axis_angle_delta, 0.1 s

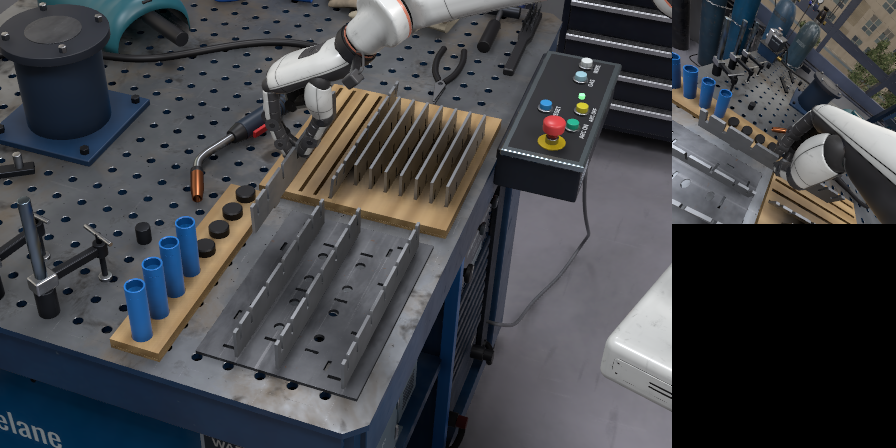R 728 209 157, 3 2 -100, 95 30 3, 0, tips 22 56 176, 34 76 178, 10 76 178, -14 61 79, -31 60 72. Base. Camera -189 1246 1129, 49 -60 -63, -78 -63 0

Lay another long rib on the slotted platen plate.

position: -1.6 5.1 0.2; rotation: 0.77 0.50 0.40 0.4; thumb: 0.3 2.6 -1.1; index: -0.4 -1.3 -0.5; middle: -0.2 -1.3 -0.6; ring: 0.0 0.0 0.0; little: 0.1 0.0 0.1
base: 0.0 0.0 0.0
